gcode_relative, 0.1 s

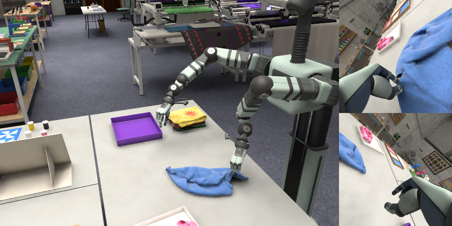R 654 -245 163, 17 12 -98, 79 58 21, 13, tips 13 21 104, 13 58 106, 5 36 63, -8 33 56. L 434 133 63, 0 1 -100, -71 -70 0, 0, tips 13 -32 103, 14 -46 104, 6 -37 53, -8 -36 47. Base. Camera 1043 1065 893, -28 -86 -44, -95 32 -3

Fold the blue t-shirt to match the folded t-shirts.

T1 G91 G1 X-4.0 Y1.2 Z2.6 A0.2 B-0.4 C0.9 S13.7
T2 G91 G1 X3.2 Y-1.8 Z11.5 A0.3 B-0.4 C-2.4 S0.0
